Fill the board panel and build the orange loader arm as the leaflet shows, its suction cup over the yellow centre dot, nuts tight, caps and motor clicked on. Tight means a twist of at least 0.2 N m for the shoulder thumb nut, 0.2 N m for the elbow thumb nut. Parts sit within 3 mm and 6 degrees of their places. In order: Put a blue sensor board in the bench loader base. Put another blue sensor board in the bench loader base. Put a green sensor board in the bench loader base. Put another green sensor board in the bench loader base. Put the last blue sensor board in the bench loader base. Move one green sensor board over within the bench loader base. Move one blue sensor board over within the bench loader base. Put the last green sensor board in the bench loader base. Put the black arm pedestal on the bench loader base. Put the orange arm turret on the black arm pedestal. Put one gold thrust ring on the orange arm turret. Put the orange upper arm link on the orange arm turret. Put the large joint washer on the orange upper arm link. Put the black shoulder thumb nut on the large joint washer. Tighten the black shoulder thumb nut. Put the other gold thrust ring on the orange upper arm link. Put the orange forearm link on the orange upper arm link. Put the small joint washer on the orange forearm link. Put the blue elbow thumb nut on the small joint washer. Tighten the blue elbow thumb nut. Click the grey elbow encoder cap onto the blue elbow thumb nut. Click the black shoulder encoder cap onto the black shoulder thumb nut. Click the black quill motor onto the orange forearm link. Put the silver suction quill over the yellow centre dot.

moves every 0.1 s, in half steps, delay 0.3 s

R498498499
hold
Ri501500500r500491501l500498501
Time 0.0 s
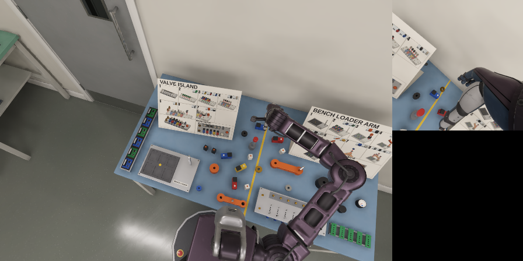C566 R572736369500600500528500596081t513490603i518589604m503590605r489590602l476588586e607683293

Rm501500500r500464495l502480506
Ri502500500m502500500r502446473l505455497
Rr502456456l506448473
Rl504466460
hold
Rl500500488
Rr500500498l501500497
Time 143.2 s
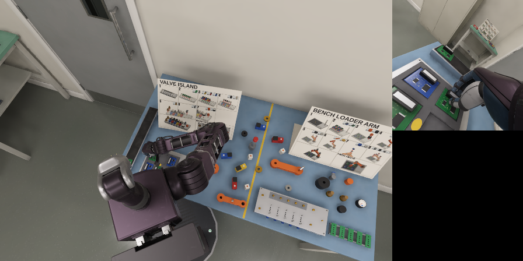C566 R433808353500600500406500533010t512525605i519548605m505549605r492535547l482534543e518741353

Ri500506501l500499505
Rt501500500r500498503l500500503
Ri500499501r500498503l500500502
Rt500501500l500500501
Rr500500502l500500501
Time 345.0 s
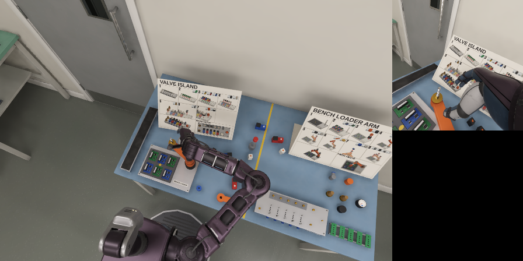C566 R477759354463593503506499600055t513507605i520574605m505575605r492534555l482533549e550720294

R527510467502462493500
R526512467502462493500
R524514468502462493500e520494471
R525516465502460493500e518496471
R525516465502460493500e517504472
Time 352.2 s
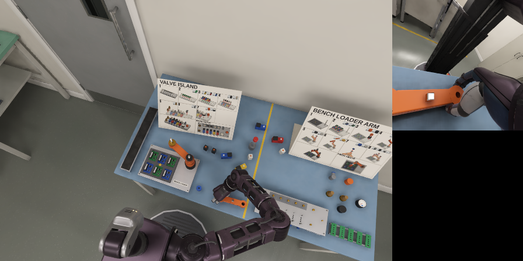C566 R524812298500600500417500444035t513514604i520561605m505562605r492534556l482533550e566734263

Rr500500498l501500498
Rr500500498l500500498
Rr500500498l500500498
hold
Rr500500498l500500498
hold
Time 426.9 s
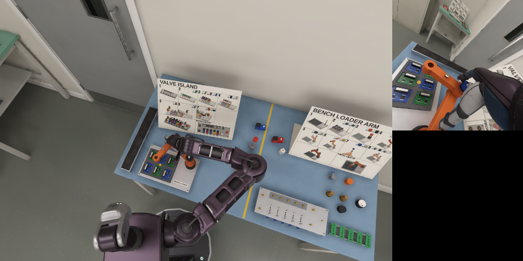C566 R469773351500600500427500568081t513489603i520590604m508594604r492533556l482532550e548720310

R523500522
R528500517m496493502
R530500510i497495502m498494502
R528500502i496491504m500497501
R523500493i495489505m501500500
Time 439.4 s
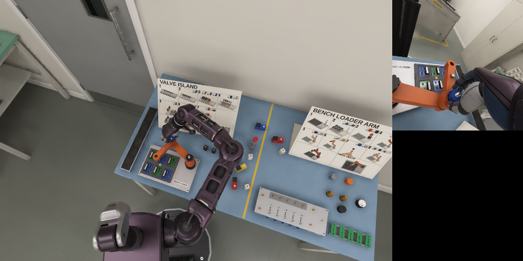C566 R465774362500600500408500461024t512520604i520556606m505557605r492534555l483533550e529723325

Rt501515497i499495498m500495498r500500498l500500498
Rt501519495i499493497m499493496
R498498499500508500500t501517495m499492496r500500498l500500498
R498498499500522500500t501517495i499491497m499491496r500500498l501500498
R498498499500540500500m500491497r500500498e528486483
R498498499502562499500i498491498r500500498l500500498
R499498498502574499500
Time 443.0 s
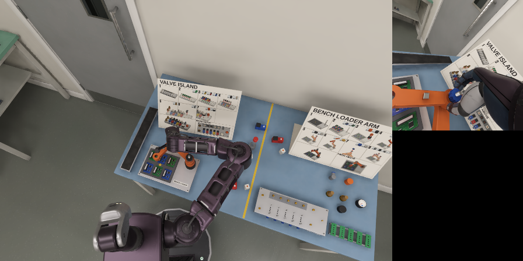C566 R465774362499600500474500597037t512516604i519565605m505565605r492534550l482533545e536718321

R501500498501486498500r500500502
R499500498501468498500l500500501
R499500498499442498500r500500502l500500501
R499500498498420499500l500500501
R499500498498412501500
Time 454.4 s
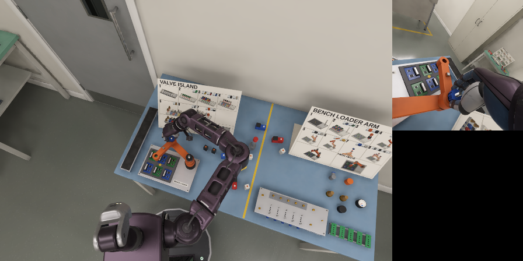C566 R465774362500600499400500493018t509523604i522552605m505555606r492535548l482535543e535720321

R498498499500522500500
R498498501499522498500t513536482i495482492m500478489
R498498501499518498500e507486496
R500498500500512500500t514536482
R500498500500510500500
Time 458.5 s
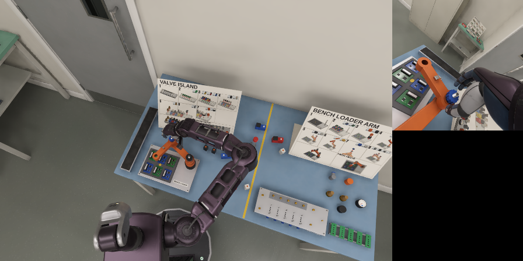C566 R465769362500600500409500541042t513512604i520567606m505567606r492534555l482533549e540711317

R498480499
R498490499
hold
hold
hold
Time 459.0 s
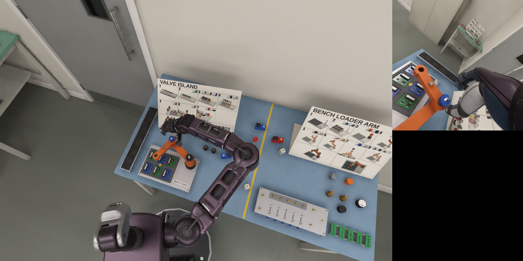C566 R465762362500600500409500541042t513512604i520567606m505567606r492533556l482533550e541709316

R501478498500502500500t500505500i500495500m500495500
R509460495498506501500
R525470492493516504500t500505500i500494500m500494500
R540498488488524508500t500504500i500494500m500494500
R550528487486530508500t500504500i500494500m500494500
R552552486486532508500i500493500m500494500e535520464
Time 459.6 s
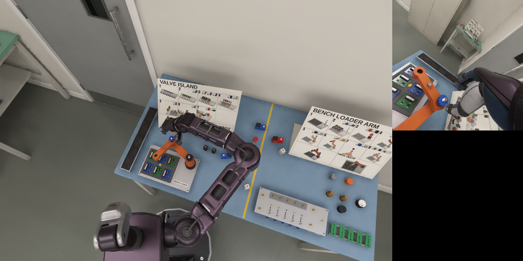C566 R467757362500600499410500544034t513516604i520563606m505562606r492533556l482533550e543707314

R548572487486530510500t500504500i500493500m500494500
R545578489488528510500t500504500i500493499m500494499
R534576490492522507500t500504500i500493499m500494499
R520566492495514504500t500504500i500494500m500495500
R509550495499508502500t500504500m500496500
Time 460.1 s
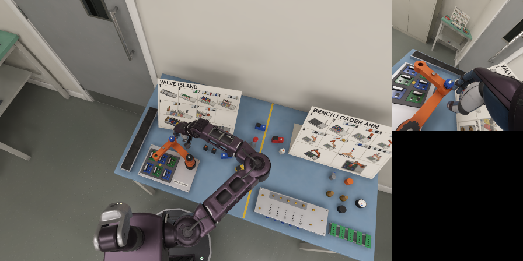C566 R479768358489599488425500566020t513521604i520553606m505554606r492533556l482533550e551713305

R504532499t500505500i500495500m500495500
R499514498t500505500i500495500m500495500
R498504499t500505500m500495500
Rt500505500
Rt500505500
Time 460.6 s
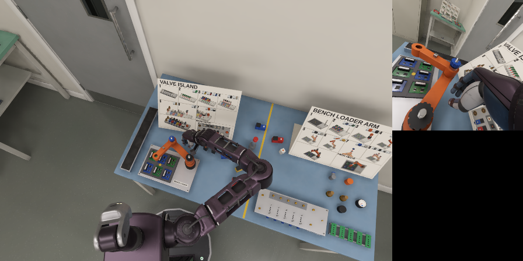C566 R484781357485598486432500573008t513526604i520546606m505547605r492533556l482533550e553718304

Rt500505500
R498510499t500505500
R498528499t500505498i499497499m500498499
R496538495t500508497i499495498m499496498r500500498l500500498
R494532494t500503498i500498499m500498499e494504508
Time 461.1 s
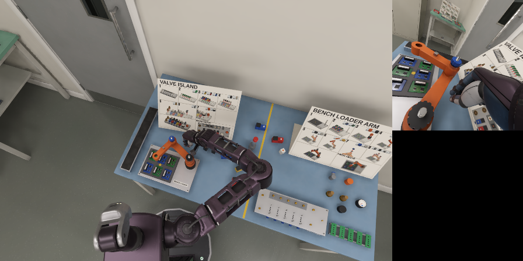C566 R484782357485598486431500573000t513533605i520542606m505542605r492533556l482533550e553719304

R488520489498500501500t500504499i500498499m500498499r500500497e495502506
R484508488l500501498e495502506
R486502490500500500500
Rr500501499
Rr500501499
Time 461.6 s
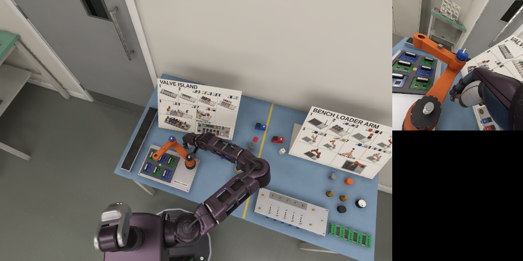C566 R482789356485598485431500573000t513534604i520542605m506541605r492533553l482533548e551720306

hold
Rr499501499
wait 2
R493500492
R491500490
R489500491
R489500491
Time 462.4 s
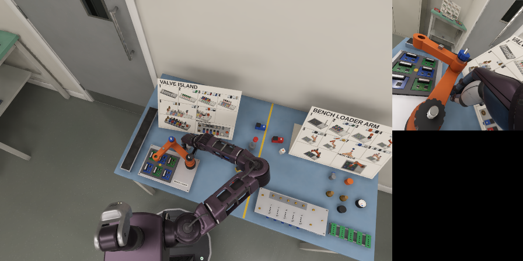C566 R482790356485598486432500573000t512534605i520540605m506541605r491535551l482534547e551720306

hold
hold
R491500490
hold
hold
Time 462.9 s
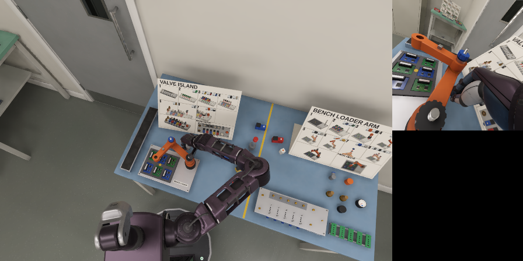C566 R481790356485598486432500573000t512534605i519539604m506541605r491535551l482534547e551720306

R491500490
R490500488
Rt501504498
hold
Ri501501500
hold
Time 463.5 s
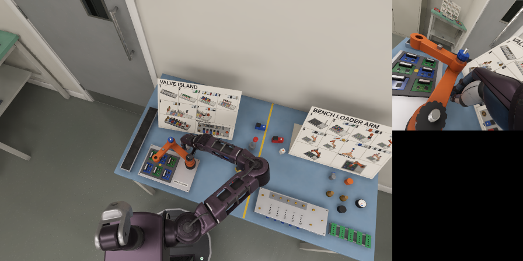C566 R481790355485598486432500573000t512533605i519539604m506541605r491535551l482534547e551720306

hold
R490498488t500504499
R488498489
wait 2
R490498488
hold
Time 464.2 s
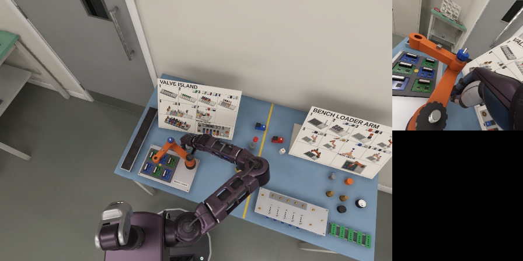C566 R480790355485598486432500573000t512533604i519539604m506541605r491535551l482534547e551720306

hold
R500496500
R509488510
R510464512
R506444506
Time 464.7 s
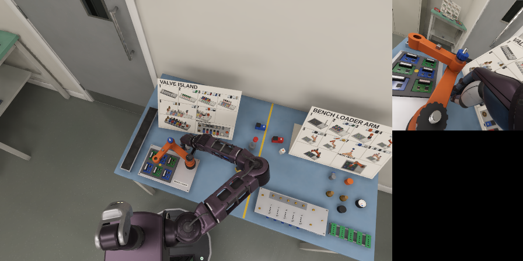C566 R481790356485598486432500573000t512533604i520540604m506541605r491535551l482534547e551720306

R502442501i499499500
R498448499
R498460499
R498474499
R498486499
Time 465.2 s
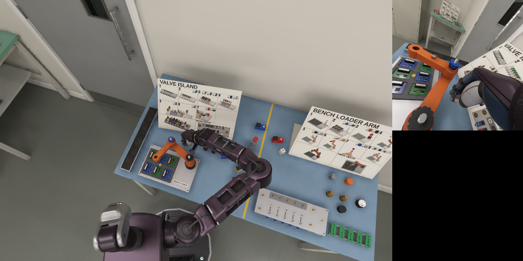C566 R482778357485598486431500573000t512534604i520541605m506541605r491535551l482534547e552717304

Ri499498499
hold
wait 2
R498476499e503500495
R498448499
R498416499
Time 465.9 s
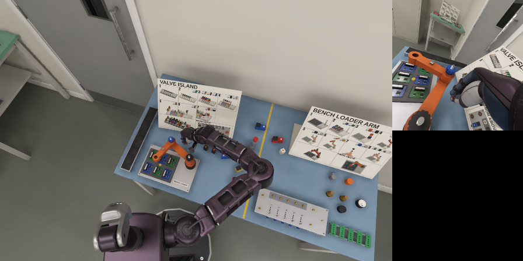C566 R482774357485598486431500573000t512534604i519541605m506541605r491535551l482534547e553715304

R498398499
R498390499
R498390499
R498404499e495462497
R498420499
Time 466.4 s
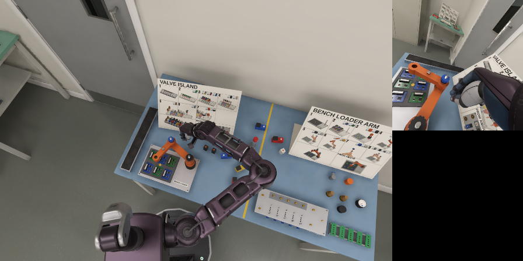C566 R482760357485598486431500573000t512534604i519541605m506541605r491535551l482534547e554712302

R498442499t500504499
R498460499
R498480499
hold
hold
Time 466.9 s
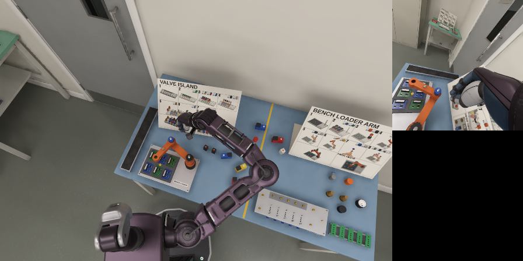C566 R482737357485598486431500573000t512534604i519541605m506541605r491535551l482534547e553704301

hold
hold
hold
R498500501
hold
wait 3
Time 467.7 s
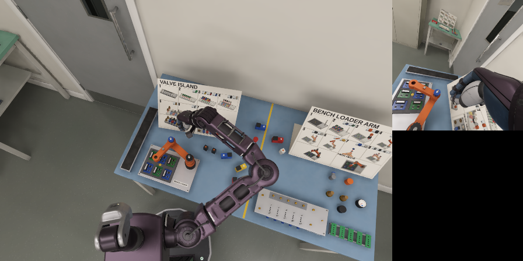C566 R482735357485598486431500573000t512534604i519541605m506541605r491535551l482534547e552703302

R499500502502500499500
R502500508505500496500
R508502514509500495500
R515502521511500495500e501510502
R519502528515502493500e502516501
R525502534519502492500e504522501
R531502541522502489500e504524501
R539504547523504487500e504526501
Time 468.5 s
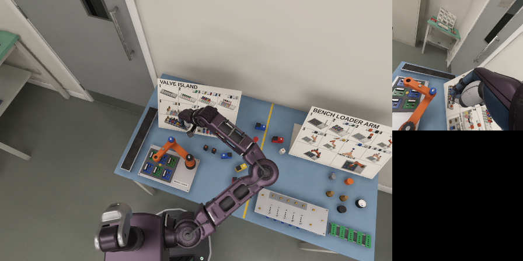C566 R485735361488599492431497573000t512534604i519541605m506541605r491535551l482534547e552704302

R549502550526506484500e506526498
R558498553528508483500e507528496
R565494555528510481500e504528499
R573490555528512481500e504530499
R579482553528512481500e505530496
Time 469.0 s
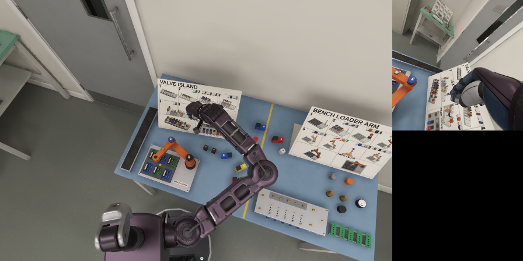C566 R494736372497599510433491574000t512534604i519541605m506541605r491535551l482534547e553710302

R582474548526512484500e505528496
R581466540523510487500e504526499
R581458534520510492500
R580452528518508499500
R579448520518506505500
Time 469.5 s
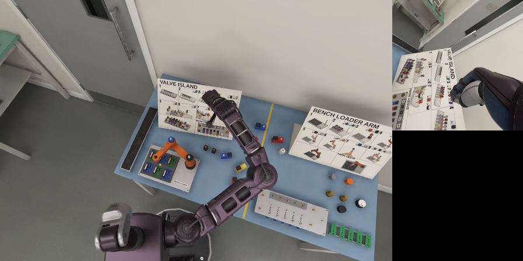C566 R516732389515593534439482577000t512534604i519541605m506541605r491535551l482534547e554718302

R579450513517506507500
R584454508517506509500
R590464500517504514500
R596476494517504516500
R601488488515504516500
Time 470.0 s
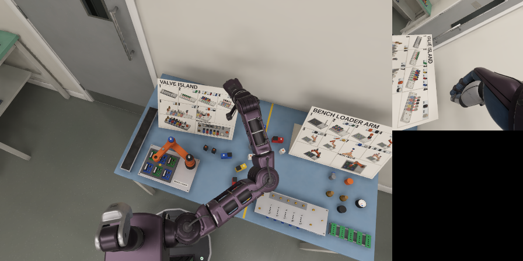C566 R538720395516587547444469577000t512534604i519541605m506541605r491535551l482534547e556717299

R605500481516506518500
R605516474517506520500
R603530469517506522500
R596536466519506521500e496560495
R580532467522506523500e442616576
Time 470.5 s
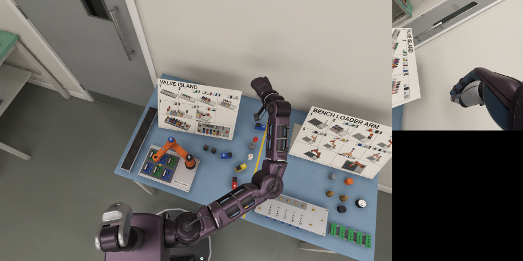C566 R561716394506582557452452573000t512534604i519541605m506541605r491535551l482534547e559719294

R563524473525508526500e437608580
R560516469529514535500e436594572
R554504465533518546500e440576562
R538464466536522550500e439550560
R523432466534526550500e441522562
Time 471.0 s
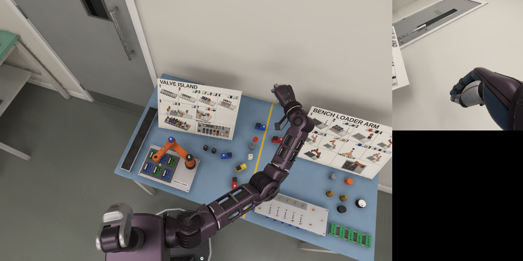C566 R580716389496569572463432563000t512534604i519541605m506541605r491535551l482534547e554734300

R523428458530532551500e436508563
R535462452523540556500e425500569
R544506459511546555500e421486570
R540542480496546547500e423474563
R527558498479542534500e431458554
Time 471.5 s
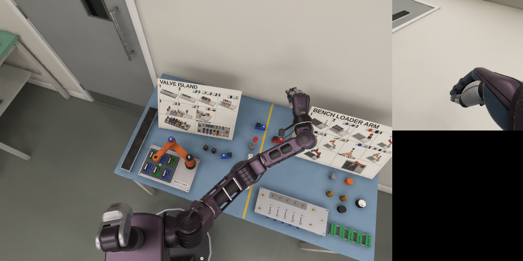C566 R590705380490541591510410542000t512534604i519541605m506541605r491535551l482534547e537742316

R509562508464536519500e435450547
R495560510455530510500e437446540
R484556509449524505500e439442533
R474550504446518502500e444440528
R468544497445512498500e450440521
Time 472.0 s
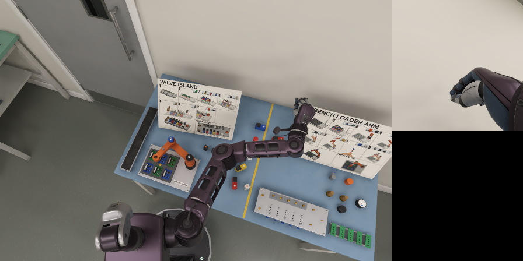C566 R598717377507548587549422539000t512534604i519541605m506541605r491535551l482534547e522735327

R460540493444506496500e449440518
R454534487446500495500
R451528482446496494500
R451522475446494494500
R451516471448492495500
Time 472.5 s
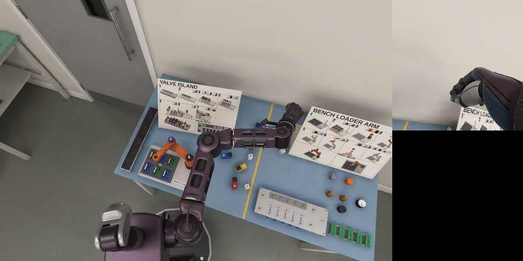C566 R592731377518581555556445562000t512534604i519541605m506541605r491535551l482534547e508720334

R455508468453490496500
R462502464455490495500
R473498460460492498500
R487494456465498500500
R509490453471506502500
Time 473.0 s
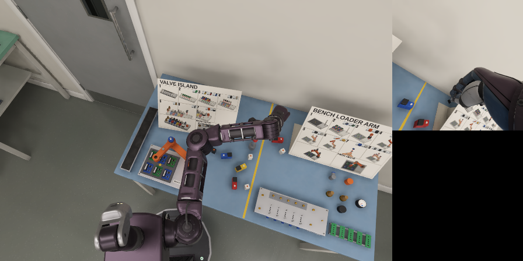C566 R580738369522597512549479585000t512534604i519541605m506541605r491535551l482534547e498721335

R539490449483520505500e504358484
R565492451497532509500e527294458
R566492463507534508500e549360456
R567496467512534507500e561458473
R563502473514532506500e556498485
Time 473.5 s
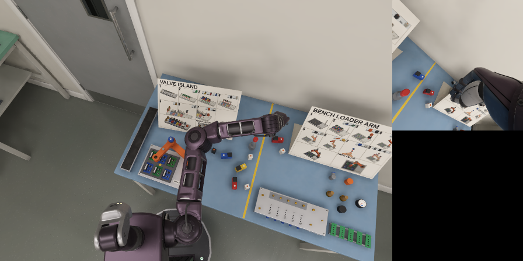C566 R582737357520597487553500585000t512534604i519541605m506541605r491535551l482534547e499709335

R554504477514530506500e550500487
R544502478512524505500e542502487
R535500479511520503500e532502488
R528500481509516501500
R519502486507512502500
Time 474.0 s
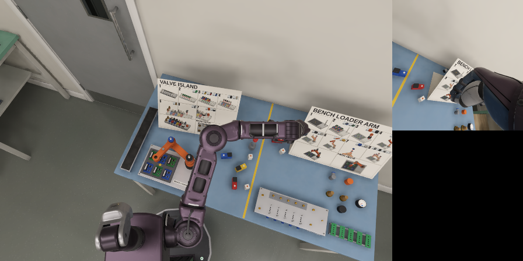C566 R599737349508599493576498565000t512534604i519541605m506541605r491535551l482534547e514691327

R512500492504508501500
hold
R499498498
hold
hold
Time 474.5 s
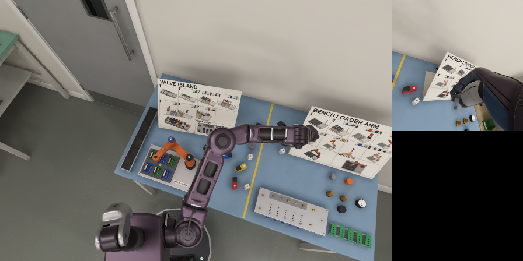C566 R605737346506600498583496555000t512534604i519541605m506541605r491535551l482534547e518692325

hold
hold
R497498497
R497496497
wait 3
B500502500
B501507498
B502516497
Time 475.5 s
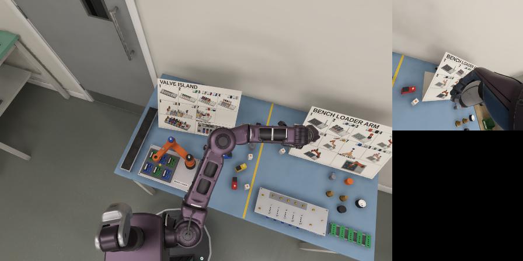C566 R605737346506600498583496555000t512534604i519541605m506541605r491535551l482534547e518692325

R493496498 B504525495
B505532493
B506539492
B507546491
B508553489
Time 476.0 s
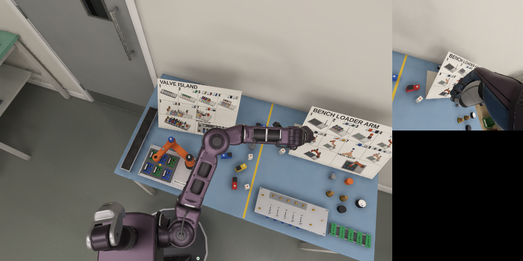C566 R598737345506600498584496554000t512534604i519541605m506541605r491535551l482534547e512692325

B509558487
B509561487
B510566487
B510569486
B510569485
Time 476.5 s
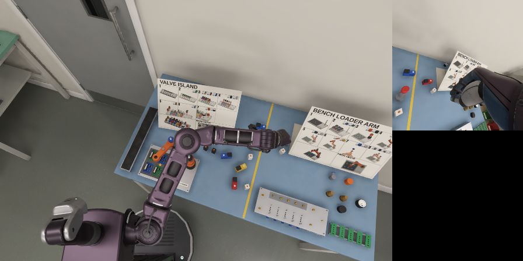C566 R572737341506600498586496551000t512534604i519541605m506541605r491535551l482534547e483692326

B511569485
B511569486
B510567486
B510566486
B509561487
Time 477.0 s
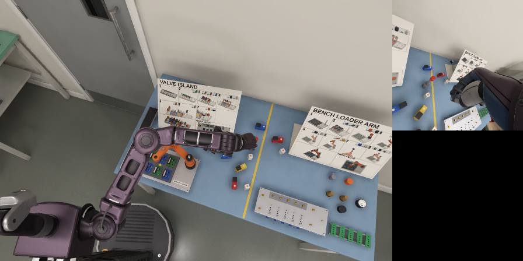C566 R539737338506600498589496546000t512534604i519541605m506541605r491535551l482534547e451692328

B509557488
B508552489
B507546491
B505539493
B504532493
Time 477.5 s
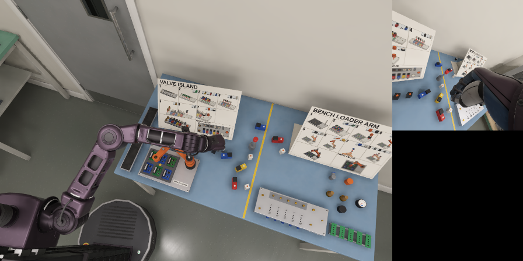C566 R514737337506600498591496542000t512534604i519541605m506541605r491535551l482534547e427692330

B503523495
B503515497
B502507499
B504505498
B511509497
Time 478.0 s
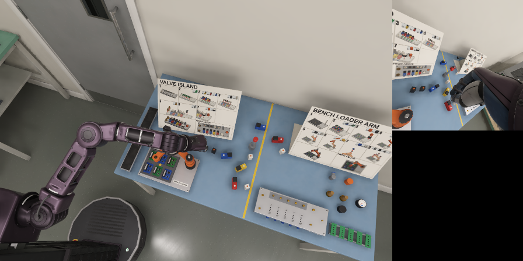C566 R498737338506600497592496539000t512534604i519541605m506541605r491535551l482534547e409692333

B521516494
B531523492
B539530490
B546535488
B549537487
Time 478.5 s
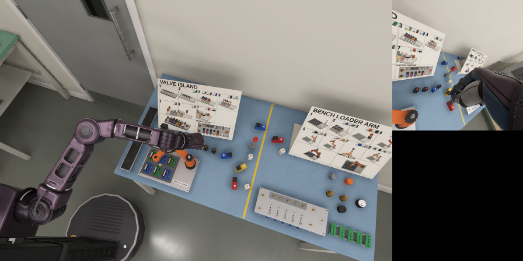C566 R494737343506600498592496538000t512534604i519541605m506541605r491535551l482534547e403692341

B551538486
B551539486
B550538486
B545534488
B540530489
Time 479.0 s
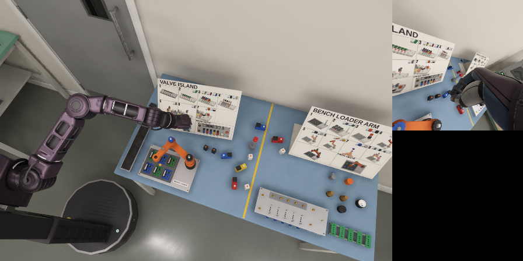C566 R481737364506600497594496533000t512534604i519541605m506541605r491535551l482534547e391692366

B531524492
B523518494
B513510496
B506503498
B507500499
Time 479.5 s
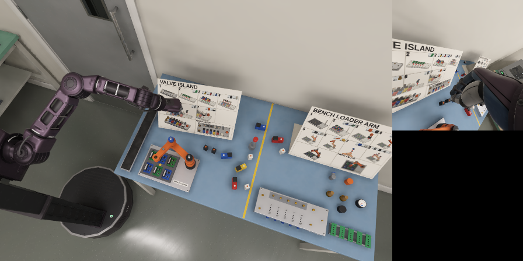C566 R472737381506600496595496530000t512534604i519541605m506541605r491535551l482534547e383692384

B516499497
B526499495
B535498493
B543498492
B550498490
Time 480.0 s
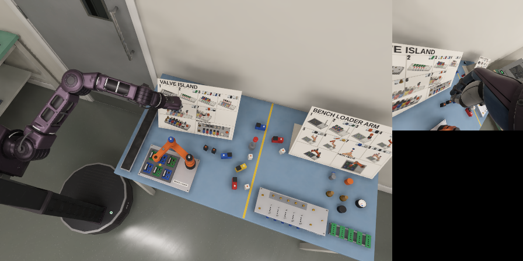C566 R474737384506600497596496529000t512534604i519541605m506541605r491535551l482534547e385692391

B556498489
B561497488
B564497487
B566497486
B566497487
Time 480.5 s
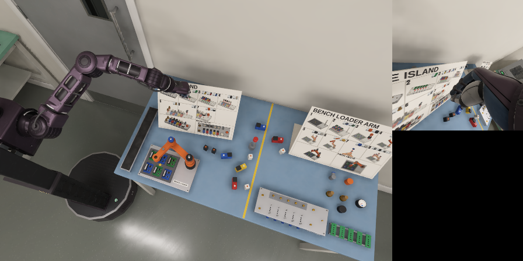C566 R484737405505600497597496525000t512534604i519541605m506541605r491535551l482534547e395692414

B564497487
B562497488
B557498489
B552498490
B546498490
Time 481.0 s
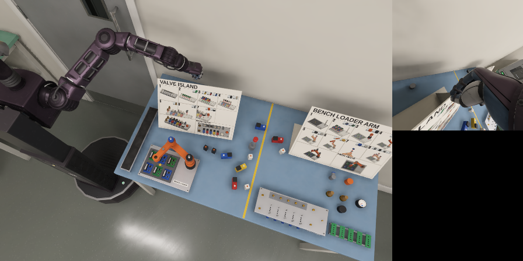C566 R498737430505600496598496520000t512534604i519541605m506541605r491535551l482534547e409692443

B538498492
B530499494
B521499496
B511500498
hold
